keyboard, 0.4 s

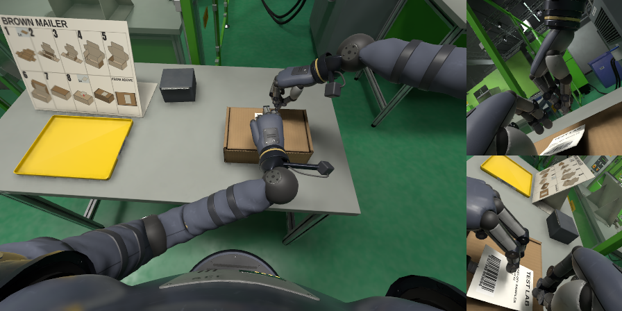R 137 442 447, -9 99 4, -92 -10 38, 0, tips 15 49 121, 22 50 125, 7 50 125, -12 51 122, -28 53 110. L 101 453 375, 3 74 68, 10 67 -73, 33, tips 14 -22 125, 23 -70 126, 6 -71 125, -10 -40 66, -22 -39 60. Camera 1385, 0 85 53, 100 0 0

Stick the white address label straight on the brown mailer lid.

L> f12 w1 k7 j1 thumb 0 1 -1
